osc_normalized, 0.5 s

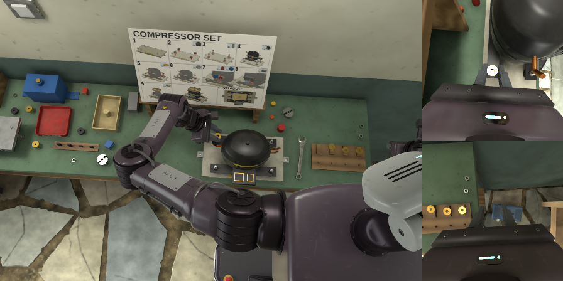R 418 -355 100, 41 -4 -91, 1 -100 5, 38. L 434 276 74, -2 -57 -82, -100 4 -1, 24. Base. Camera -15 275 1339, 32 2 -95, 5 -100 0

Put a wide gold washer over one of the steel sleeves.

[0.000, 0.000, 0.000, 0.000, 0.000, 0.000, 0.30, 0.004, 0.004, -0.042, 0.000, 0.000, 0.000, 0.60, 0.000, 0.000, 0.000]
